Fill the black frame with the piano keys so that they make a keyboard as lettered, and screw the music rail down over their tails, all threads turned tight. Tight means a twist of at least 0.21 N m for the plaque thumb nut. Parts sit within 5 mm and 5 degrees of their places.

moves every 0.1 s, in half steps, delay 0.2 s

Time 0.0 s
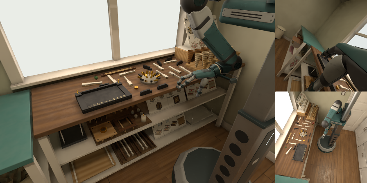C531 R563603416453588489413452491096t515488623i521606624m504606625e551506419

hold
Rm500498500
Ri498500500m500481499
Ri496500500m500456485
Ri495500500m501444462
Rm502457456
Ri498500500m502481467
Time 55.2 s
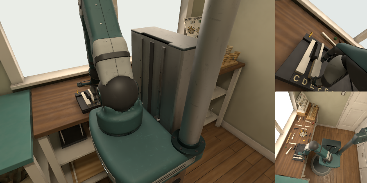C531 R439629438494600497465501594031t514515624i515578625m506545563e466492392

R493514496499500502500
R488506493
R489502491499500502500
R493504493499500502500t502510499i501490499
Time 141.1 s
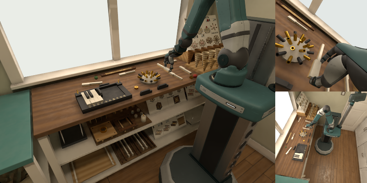C531 R551614506496600497463501593031t515514624i515576626m507544563e585483445

hold
B505500500
B513500500
B522500500
B530500500
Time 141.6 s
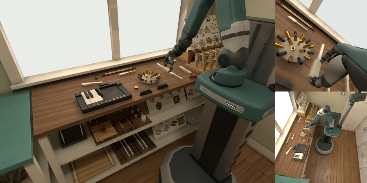C531 R550614505496600497463501593031t515514624i515576626m507544563e583483444

B539500501
B546500501
B553500500
B558500500
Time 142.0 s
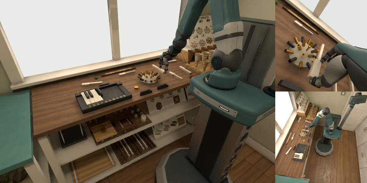C531 R538614498496600497463501593031t515514624i515576626m507544563e569483436

B563500501
B566500501
B569500501
B569500501
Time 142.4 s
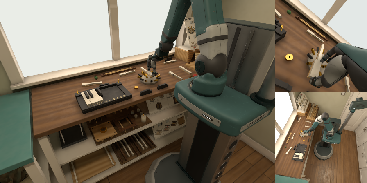C531 R515614484496600497462501593031t515514624i515576626m507544563e546483422

B569500501
B567500501
B565500500
B560500500
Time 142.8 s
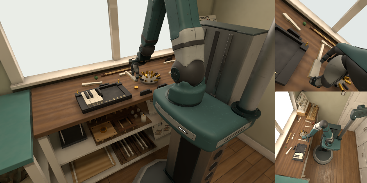C531 R489614468496600497462501593031t515514624i515576626m507544563e520483406

B555500501
B549500501
B542500500
B534500500
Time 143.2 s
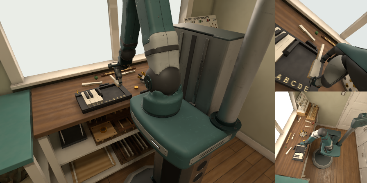C531 R467614455496600497462501593031t515514624i515576626m507544563e499483393

B526500500
B517500500
hold
hold
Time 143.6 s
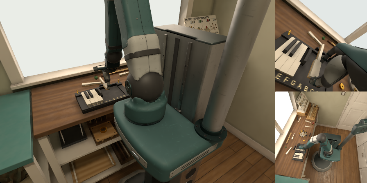C531 R455614447496600497462501593031t515514624i515576626m507544563e489483387

hold
hold
hold
hold
